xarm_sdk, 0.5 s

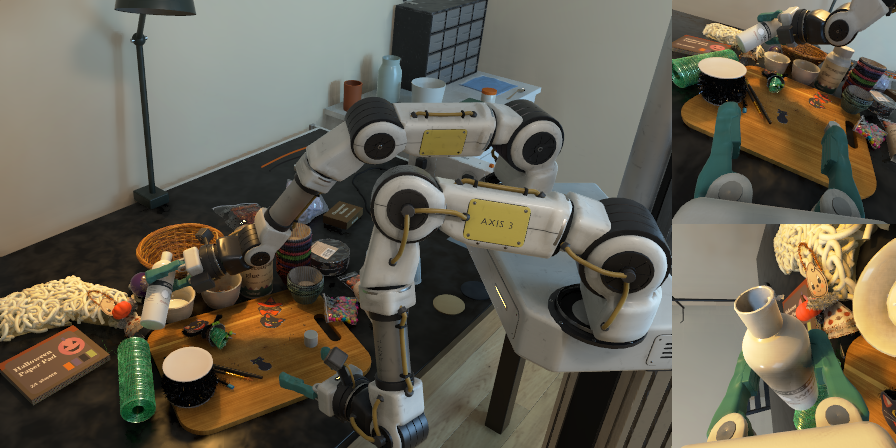R 712 -157 884, 93 11 -34, -27 -42 -86, 40. L 447 76 883, 63 -77 -14, -78 -63 0, 72. Camera 485 818 1598, -8 -85 -52, -100 8 4
right.set_servo_cartesian([712.1, -156.7, 883.6, -111.7, -21.4, -74.8])
right.set_gripper_position(470)
left.set_servo_cartesian([446.6, 76.3, 883.1, 178.5, -82.1, -49.4])
left.set_gripper_position(850)

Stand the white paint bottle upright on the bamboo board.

right.set_servo_cartesian([709.2, -161.7, 892.9, -114.2, -33.8, -68.9])
right.set_gripper_position(358)
left.set_servo_cartesian([446.5, 76.0, 883.3, 178.6, -82.1, -49.5])
